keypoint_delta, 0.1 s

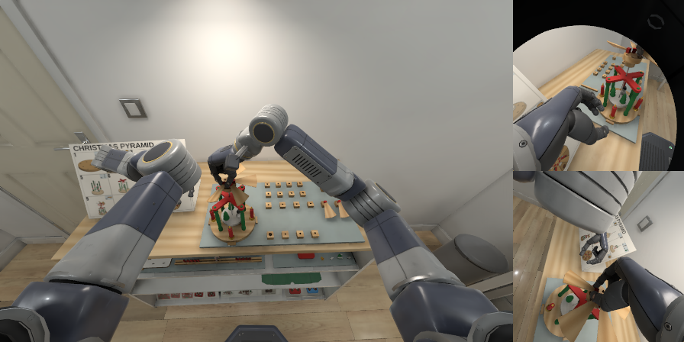R -96 364 352, -6 100 -1, -91 -5 42, 0, tips 16 37 124, 17 56 125, 6 45 63, -10 43 56, -22 42 51. L -252 466 380, 44 79 -43, -70 0 -71, 28, tips 15 -25 125, 24 -69 125, 7 -68 126, -10 -40 66, -22 -39 60. Base. Camera 618, 0 67 74, 100 0 0

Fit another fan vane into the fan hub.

R500502500501500501501500501t502513495i502485494m500500500r500500500l500500500 L500500500497500497503500503t500500500r500500500l500500499 B500500500
